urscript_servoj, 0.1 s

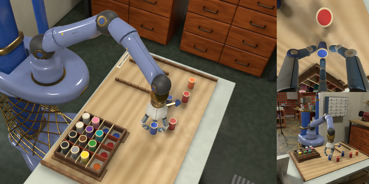R joints -23 55 -50 73 41 70 45, 624 -40 66, 0 0 -100, 29 -96 0, 41, tips 0 -28 146, 25 14 146, -25 14 146. Torso joints 467. Base. Camera 849 -806 1172, -25 61 -75, 90 43 6
servoj([-0.3984, 0.9533, -0.8640, 1.2797, 0.7186, 1.2227, 0.7912])
rq_move(181)
set_thumb([0.000, -0.028, 0.146])
set_index([0.025, 0.014, 0.146])
set_middle([-0.025, 0.014, 0.146])
set_torso([0.467])
set_base([0.000, 0.000, 0.0000])

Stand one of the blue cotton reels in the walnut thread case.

servoj([-0.4007, 0.9550, -0.8606, 1.2890, 0.7215, 1.2114, 0.7879])
rq_move(196)
set_thumb([0.000, -0.024, 0.146])
set_index([0.022, 0.013, 0.146])
set_middle([-0.020, 0.012, 0.146])
set_base([0.000, 0.000, 0.0001])
